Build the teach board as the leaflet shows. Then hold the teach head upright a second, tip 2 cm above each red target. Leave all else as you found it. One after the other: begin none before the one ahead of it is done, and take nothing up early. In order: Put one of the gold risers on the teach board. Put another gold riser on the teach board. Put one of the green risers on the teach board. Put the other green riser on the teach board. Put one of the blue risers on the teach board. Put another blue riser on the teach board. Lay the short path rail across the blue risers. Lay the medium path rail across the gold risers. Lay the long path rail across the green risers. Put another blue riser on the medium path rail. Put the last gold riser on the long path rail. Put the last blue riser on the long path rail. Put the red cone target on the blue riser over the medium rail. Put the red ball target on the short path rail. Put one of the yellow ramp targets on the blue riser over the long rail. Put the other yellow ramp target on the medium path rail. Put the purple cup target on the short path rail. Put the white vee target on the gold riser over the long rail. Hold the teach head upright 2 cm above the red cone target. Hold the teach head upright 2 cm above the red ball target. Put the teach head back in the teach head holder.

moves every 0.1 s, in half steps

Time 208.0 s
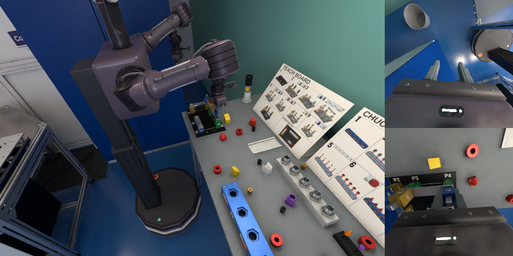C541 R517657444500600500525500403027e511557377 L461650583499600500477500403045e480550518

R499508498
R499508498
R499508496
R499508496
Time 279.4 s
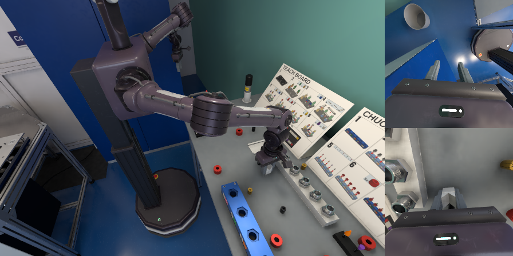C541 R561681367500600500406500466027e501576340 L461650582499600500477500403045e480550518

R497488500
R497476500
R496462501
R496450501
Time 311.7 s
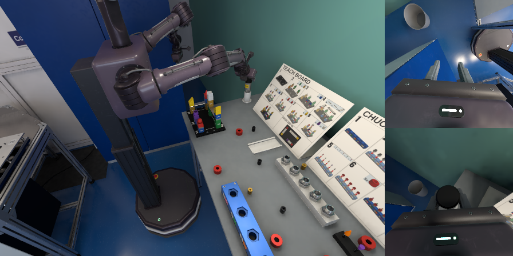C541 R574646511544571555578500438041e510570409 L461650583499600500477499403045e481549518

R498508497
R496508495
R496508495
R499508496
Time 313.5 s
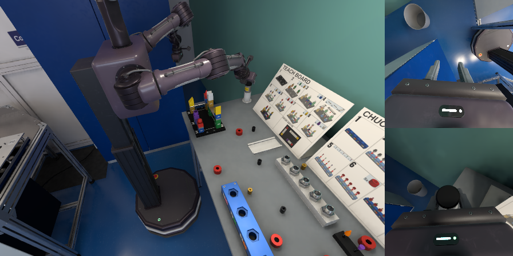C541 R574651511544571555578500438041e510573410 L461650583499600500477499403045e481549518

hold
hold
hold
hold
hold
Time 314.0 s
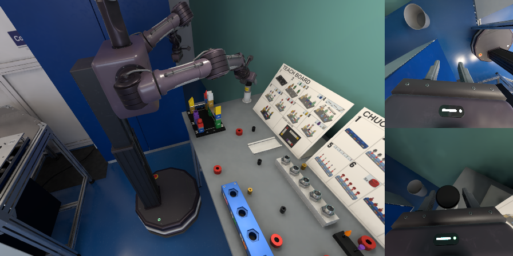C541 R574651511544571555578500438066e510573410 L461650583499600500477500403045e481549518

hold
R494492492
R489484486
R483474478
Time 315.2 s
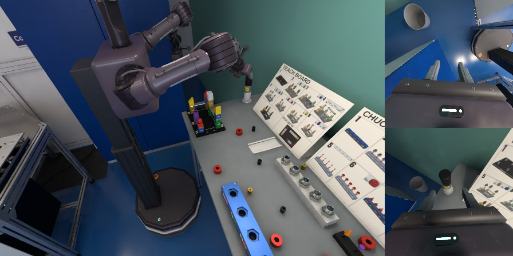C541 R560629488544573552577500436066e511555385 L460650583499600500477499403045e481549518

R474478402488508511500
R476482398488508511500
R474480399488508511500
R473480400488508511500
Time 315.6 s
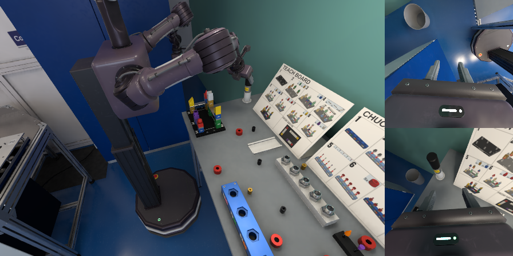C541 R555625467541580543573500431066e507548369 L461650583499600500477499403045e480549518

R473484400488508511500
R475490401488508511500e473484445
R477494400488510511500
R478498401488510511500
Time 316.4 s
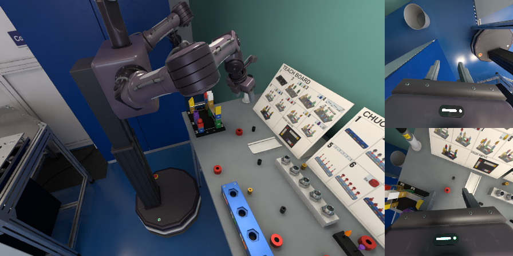C541 R545624424531592526563500423066e493546342 L461650583499600500477499403045e481549518

R477508402490508513500
R478508401490508513500
R481508399491508512500
R481508399491508512500e466518461
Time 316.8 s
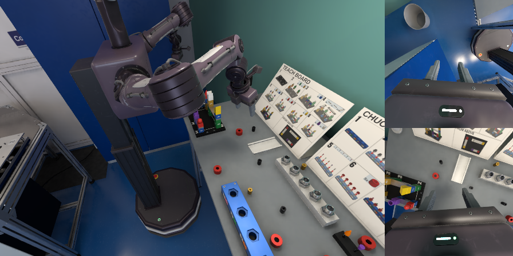C541 R541626402524595518558501419066e485551330 L461650583499600500477499403045e480549518

R480508400490510513500
R475506404491510512500
R474506409491508512500
R481504432493504508500
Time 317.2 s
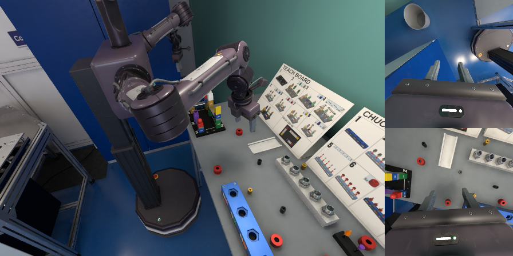C541 R537627384517598512554500416066e476557321 L461650582499600500477500403045e481549518

R492502459496502505500
R497500480497502502500
hold
hold
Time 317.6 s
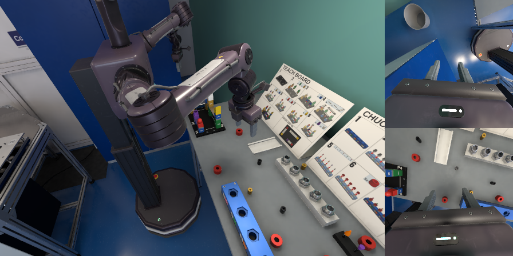C541 R536627379515598509553500415066e474559320 L461650582499600500477500403045e481549518

hold
hold
R497498500
R498498501
R497498502
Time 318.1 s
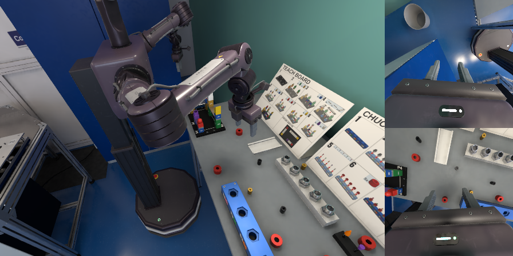C541 R536627379515598509553500415066e474559320 L461650582499600500477500403045e481549518

R497498502
hold
hold
hold
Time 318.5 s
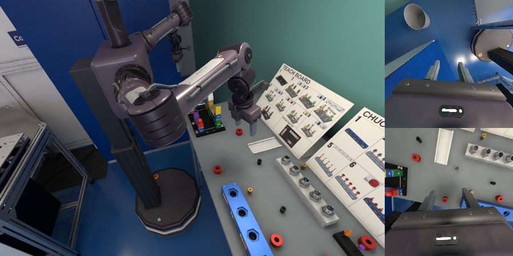C541 R536627379515598509553500415066e475559320 L461650582499600500477500403045e481549518

hold
hold
hold
hold
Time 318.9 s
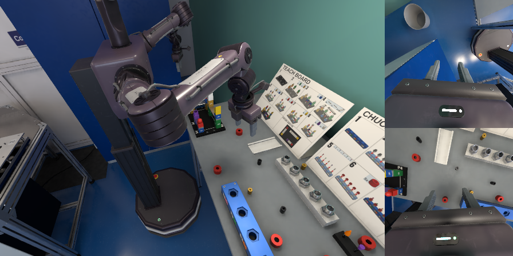C541 R536627379515598509553500415066e475559320 L461650582499600500477500403045e481549518

done
